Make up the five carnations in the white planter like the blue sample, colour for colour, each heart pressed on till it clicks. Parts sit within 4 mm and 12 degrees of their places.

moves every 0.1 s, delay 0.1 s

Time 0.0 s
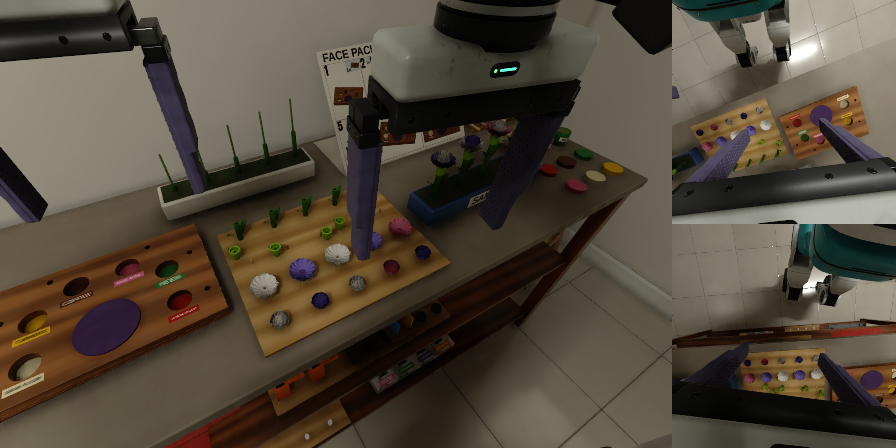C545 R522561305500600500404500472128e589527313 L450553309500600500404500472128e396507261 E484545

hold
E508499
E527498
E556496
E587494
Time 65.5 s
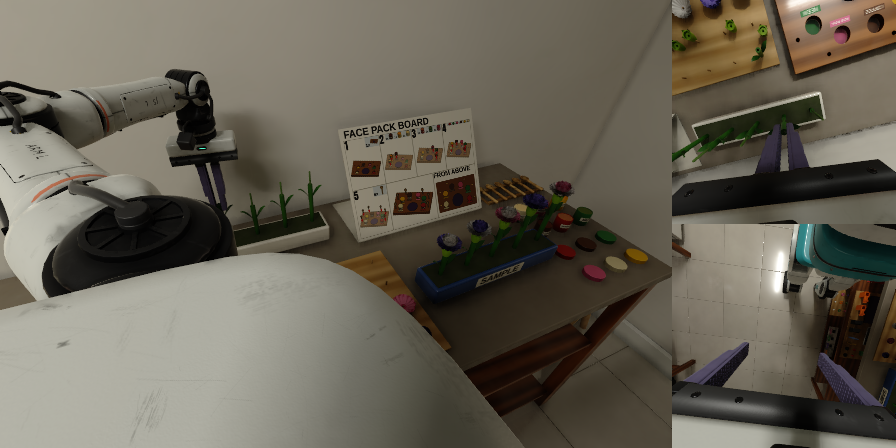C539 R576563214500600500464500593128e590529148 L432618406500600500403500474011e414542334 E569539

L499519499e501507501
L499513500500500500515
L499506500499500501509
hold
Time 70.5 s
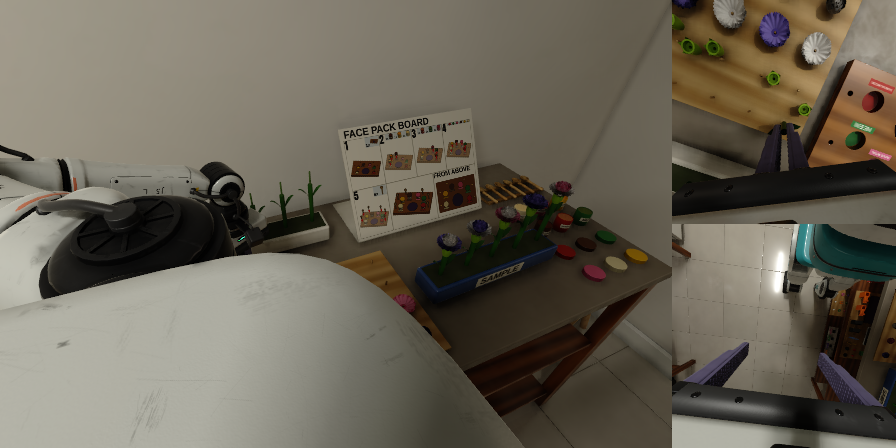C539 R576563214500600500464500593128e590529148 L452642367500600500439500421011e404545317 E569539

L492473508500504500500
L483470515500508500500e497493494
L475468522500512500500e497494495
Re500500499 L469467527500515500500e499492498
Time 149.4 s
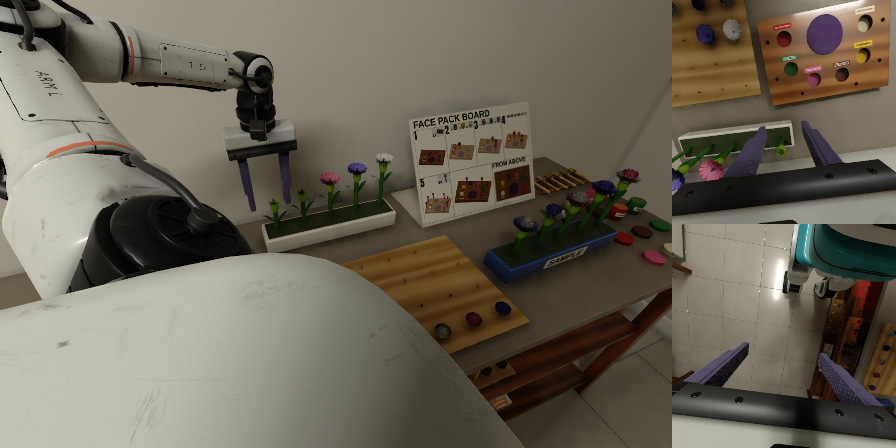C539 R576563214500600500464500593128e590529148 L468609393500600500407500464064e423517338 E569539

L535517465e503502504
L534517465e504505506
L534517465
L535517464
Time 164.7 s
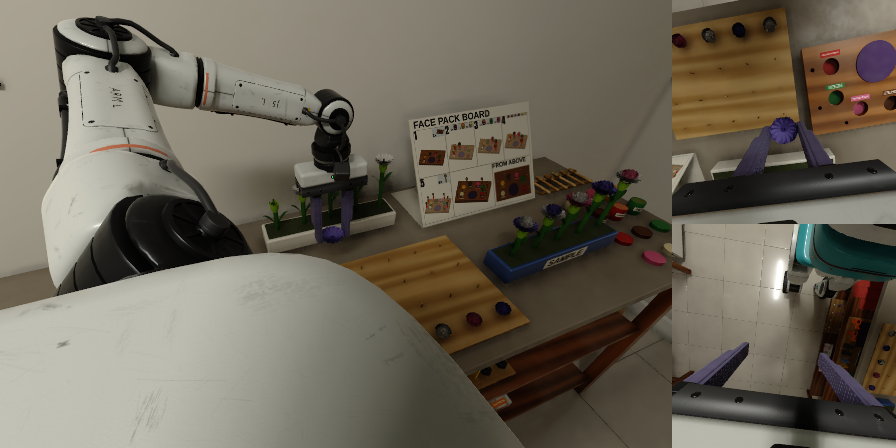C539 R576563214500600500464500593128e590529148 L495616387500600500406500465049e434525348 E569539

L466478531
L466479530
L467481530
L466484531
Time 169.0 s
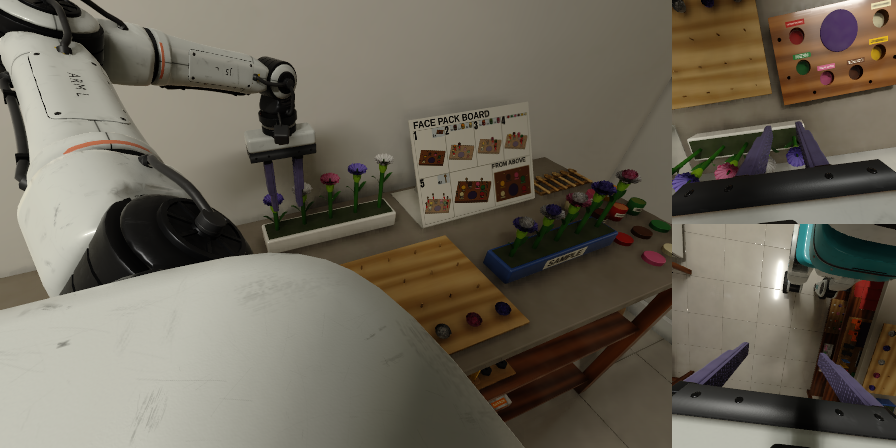C539 R576563213500600500464500593128e590529148 L476611395499600501406500465043e428519343 E569539

L529515457e499500499
L529514457
L529513456
L528514456
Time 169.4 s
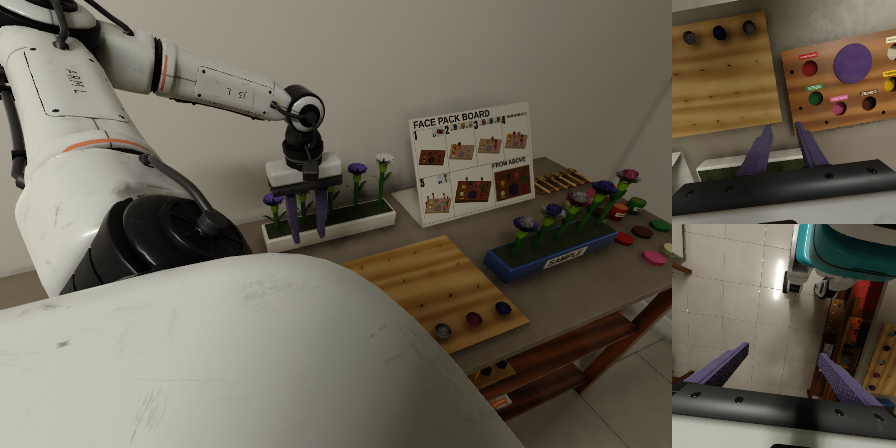C539 R576563213500600500464500593128e590529148 L489617375500600500406500465043e429518343 E569539

L528515457
L529515457
L530515456
L529514457
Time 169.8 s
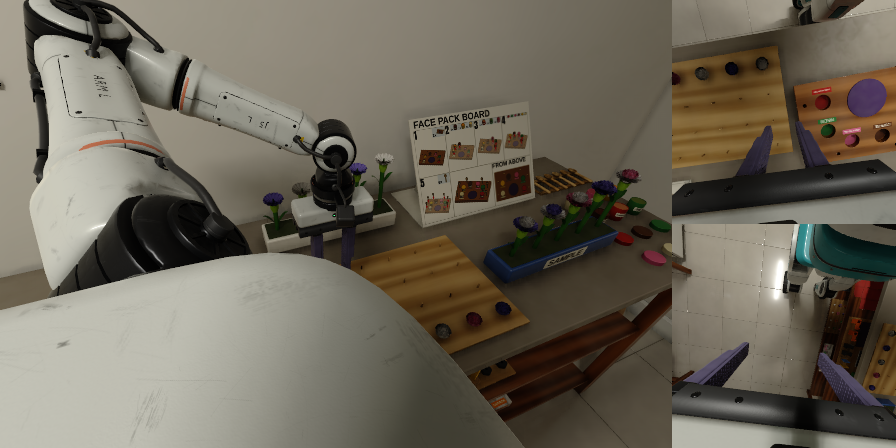C539 R576563214500600500464500593128e590529148 L500623358500600500406500465043e433521347 E569539

L528515457500499499500
L528516458
L527516461
L522519468499500500500
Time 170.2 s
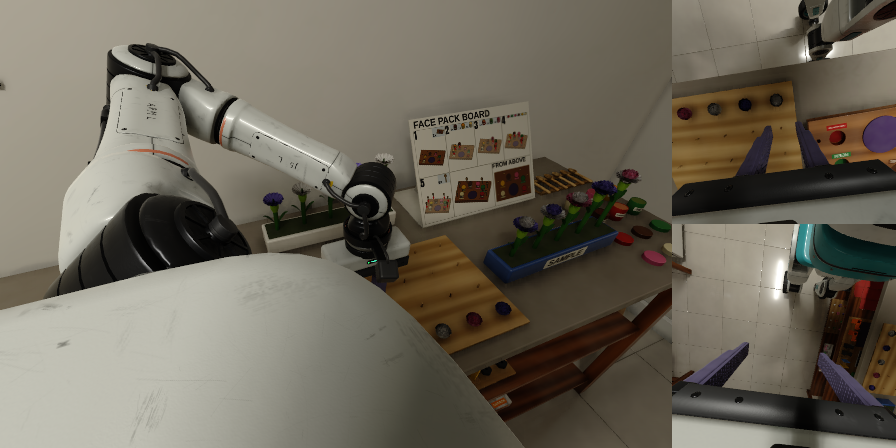C539 R576563214500600500464500593128e590529148 L514631337500600501407500464043e446538357 E569539

L515522476
L508521488
L502516498
L500509500
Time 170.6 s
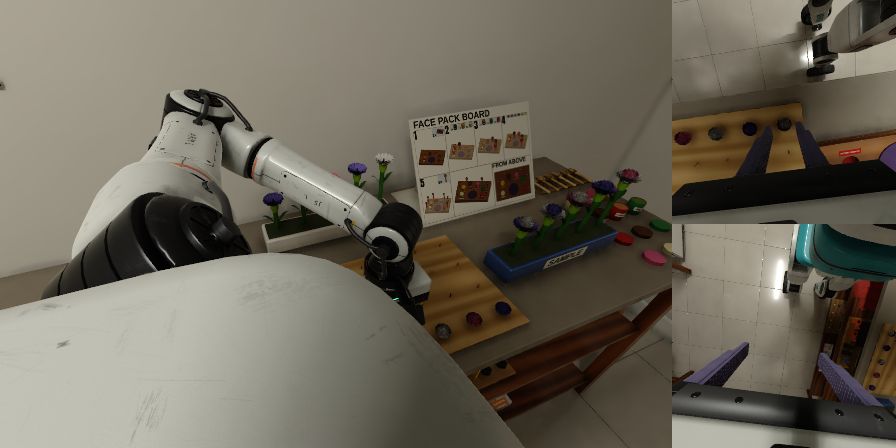C539 R576563214500600500464500593128e590529148 L518639331500600500407500464043e453548359 E569539

hold
hold
hold
L499507502
L498513502
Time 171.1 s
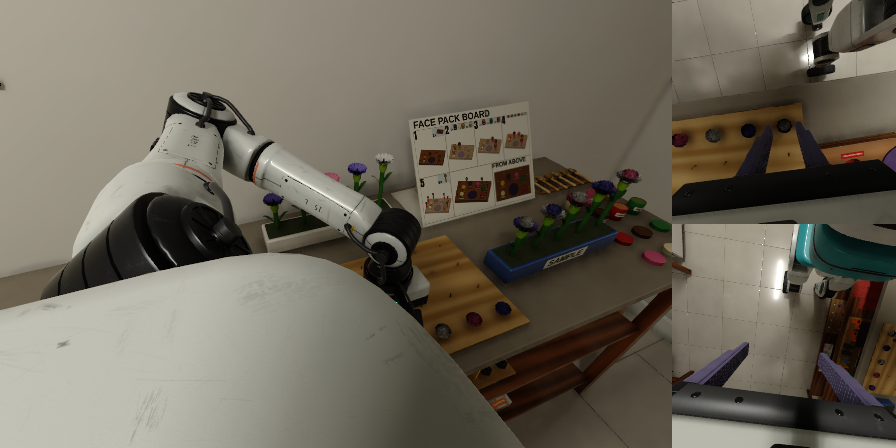C539 R576563214500600500464500593128e590529148 L519640331500600500407500464043e453548359 E569539

L499515501
L500513501
L499511500
L500508500
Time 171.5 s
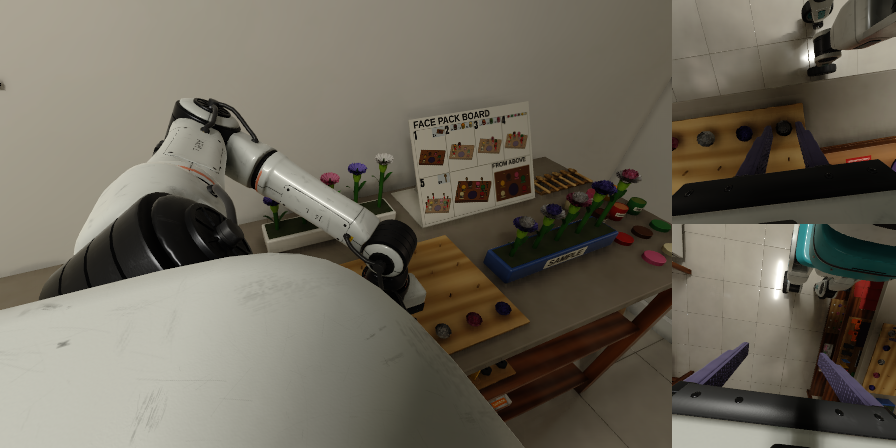C539 R576563214500600500464500593128e590529148 L518647331500600500407500464043e454551359 E569539

L500504499
hold
L500500500
L500500501500500500460
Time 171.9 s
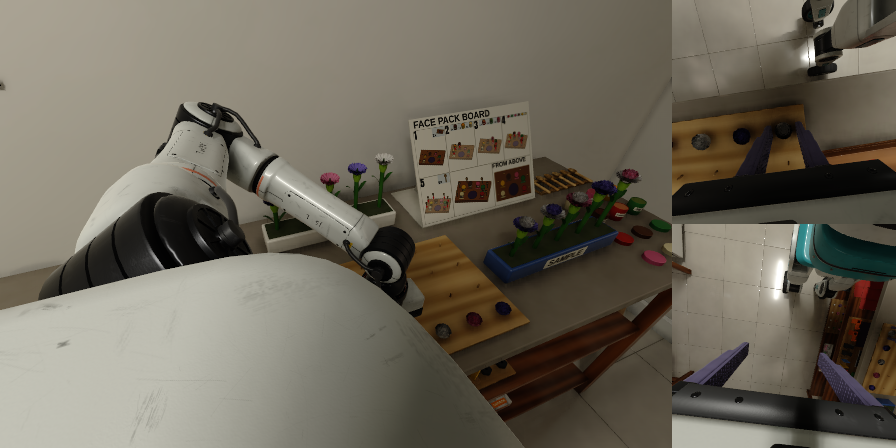C539 R576563214500600500464500593128e590529148 L518648331500600500407500464043e454552359 E569539

L500500500500500500460
L500500500500500500460
L500500500500500500468
hold
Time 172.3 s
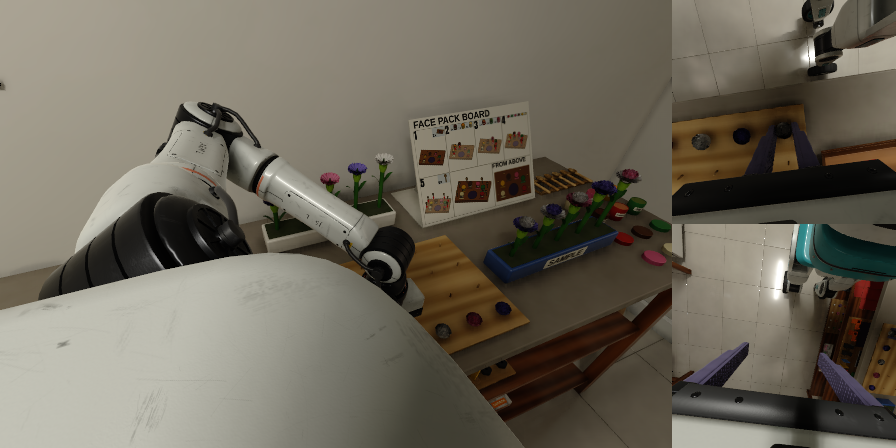C539 R576563214500600500464500593128e590529148 L518648331500600500407500464028e454552359 E569539

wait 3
L500490501
L499480503
L492475512
L484476523
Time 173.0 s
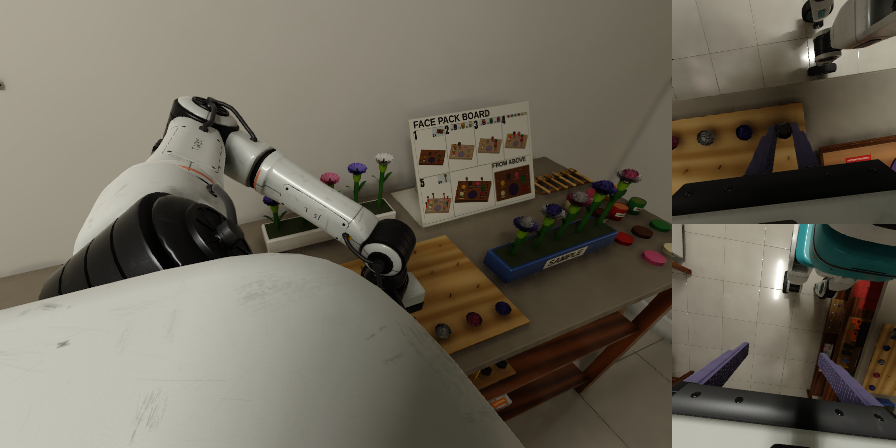C539 R576563214500600500464500593128e590529148 L518644332501600500407501464028e453549359 E569539

L477477533
L473479539e470461485
L472480541
L472480541
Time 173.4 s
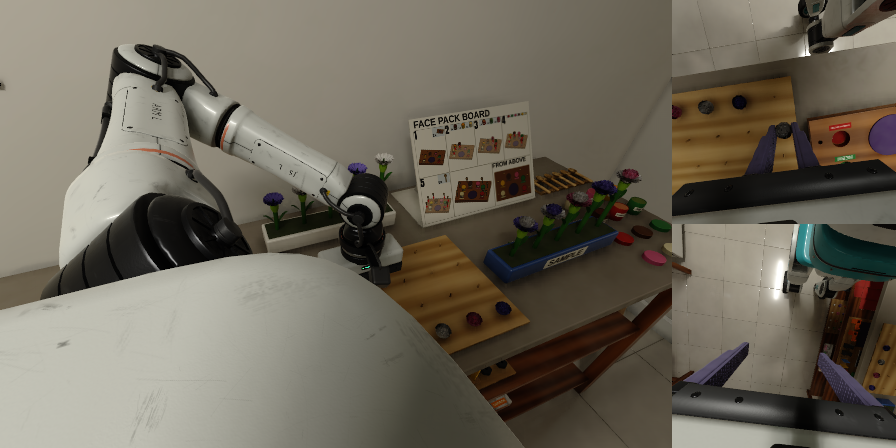C539 R576562213500600500464500593128e590529148 L507632348501600500407501464028e439528352 E569539

L471481541
L472481542
L473481543
L472481543
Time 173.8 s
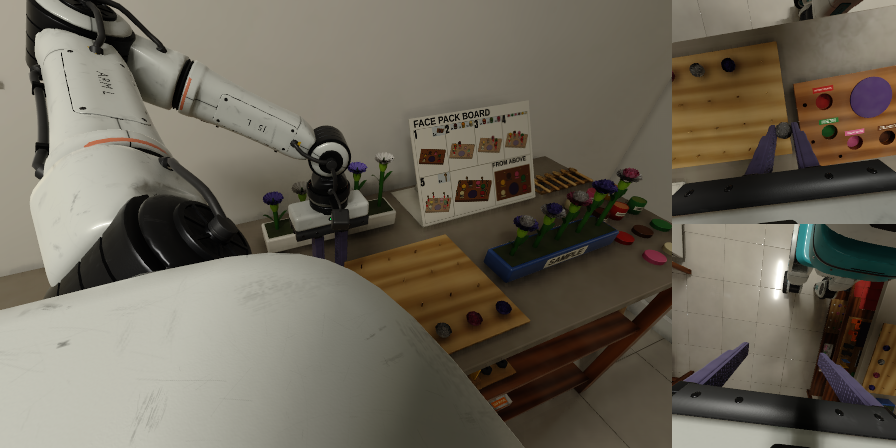C539 R576562214500600500464500593128e590529148 L494623367501600499407501464028e432518345 E569539

L471481542501501501500
L471480542e491499494
L472480542
L471480542
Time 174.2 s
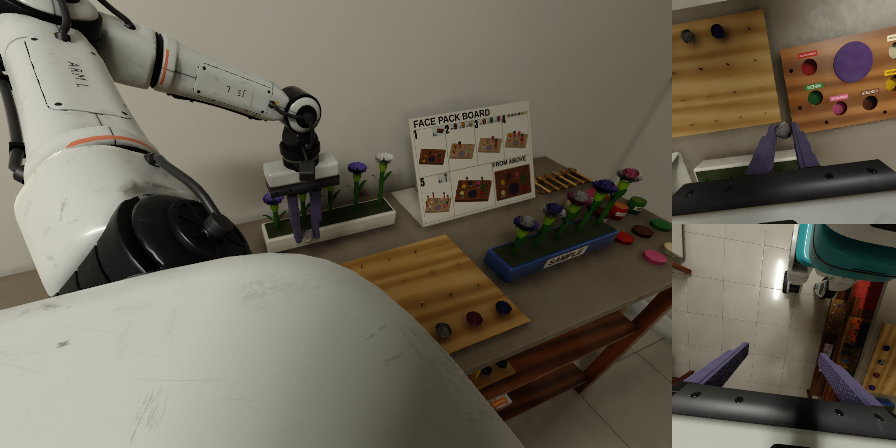C539 R576562214500600500464500593128e590529148 L483616383500600500406500465028e428517342 E569539

L471480542
L472480543
L472482543
L473487540
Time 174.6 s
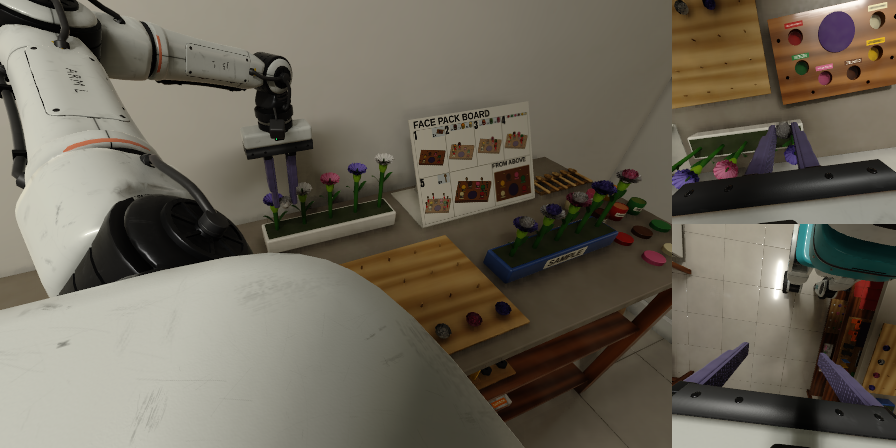C539 R576563214500600500464500593128e590529148 L471607402501600500406500465028e429519343 E569539

L479500531
L486513520
L493518511
L498515504
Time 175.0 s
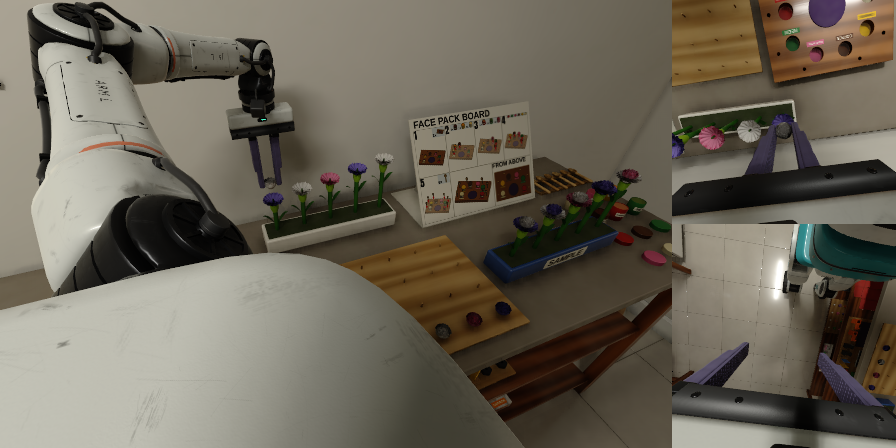C539 R576563213500600500464500593128e590529148 L461607416500600500406500465028e434525348 E569539

L500509500
hold
hold
hold
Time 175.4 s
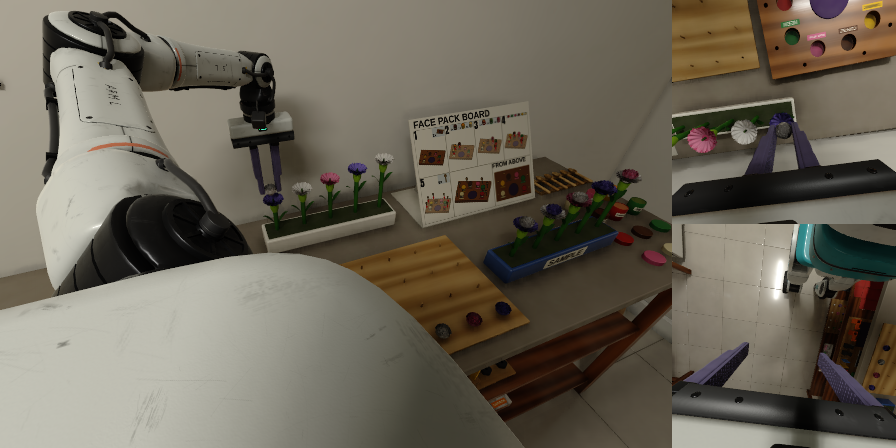C539 R576563214500600500464500593128e590529148 L461610417500600500406500465028e434525349 E569539

L502503500
L503506500
L502508500
L501508500
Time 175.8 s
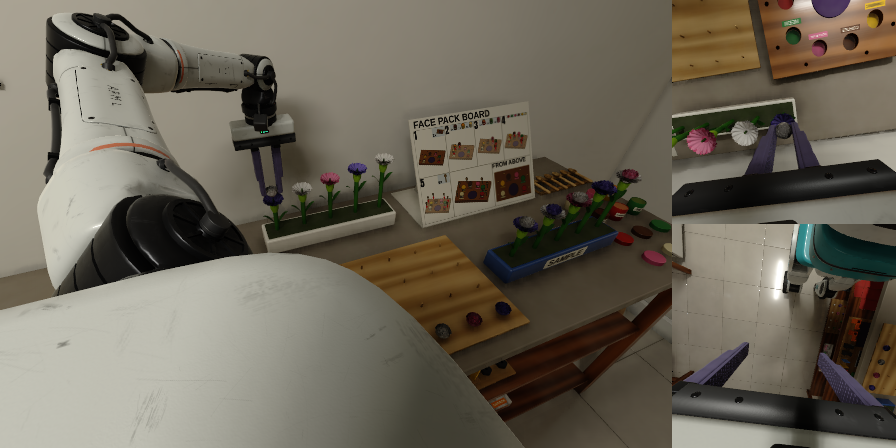C539 R576563214500600500464500593128e590529148 L461612417500600500406500465028e434525349 E569539

L500507500
L500506500
hold
hold
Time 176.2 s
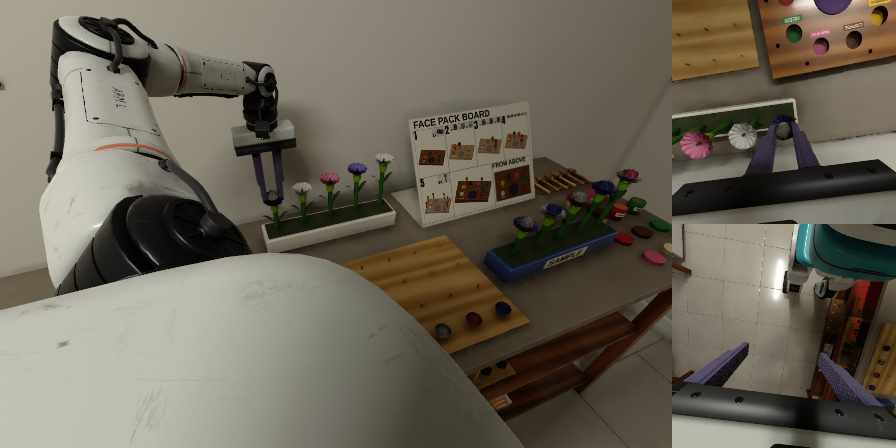C539 R576563214500600500464500593128e590529148 L462615417500600500406500465028e435526350 E569539

hold
L500500500500501500514
L500500500500501500507
hold
hold
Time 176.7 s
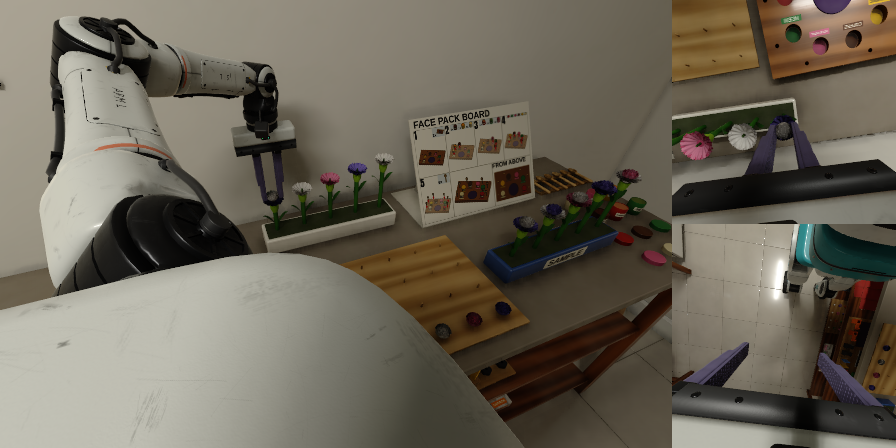C539 R576563214500600500464500593128e590529148 L462615417500600500406500466042e435526350 E569539

hold
hold
L500497500
L500491499
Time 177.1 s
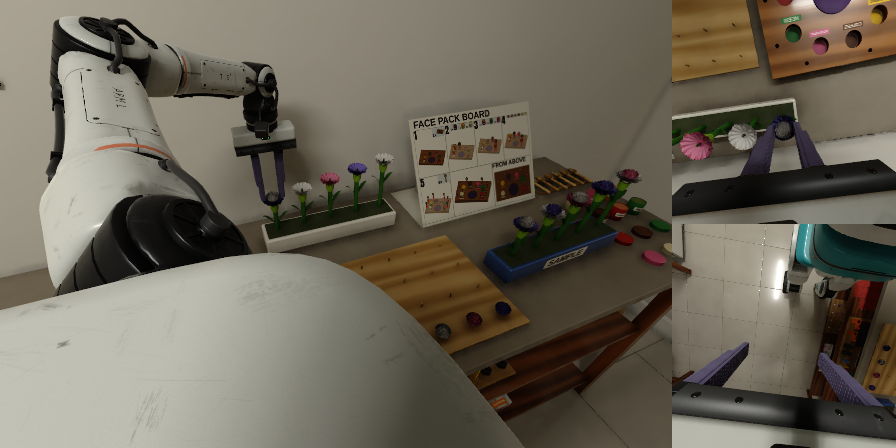C539 R576563213500600500464500593128e590529148 L462615417500600500406500466035e435526349 E569539

L499489499
L500492500
L500496501
hold
